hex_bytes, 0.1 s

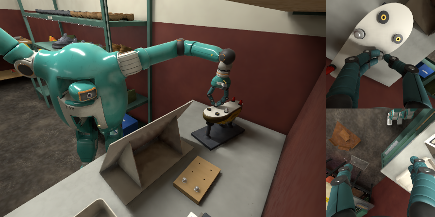R -673 133 438, 0 100 0, 100 0 7, 126, tips 0 -75 146, 12 74 147, -12 74 147. L 294 400 755, 0 100 0, -99 0 14, 10, tips 0 15 145, 12 -9 145, -12 -13 147. Base. Camera 600, 2 51 86, 100 -4 0

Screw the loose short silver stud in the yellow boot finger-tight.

8008008008008008000008008008008008008008008008008008008008097FF543D0480084C80180079E80A8007B5800800800800
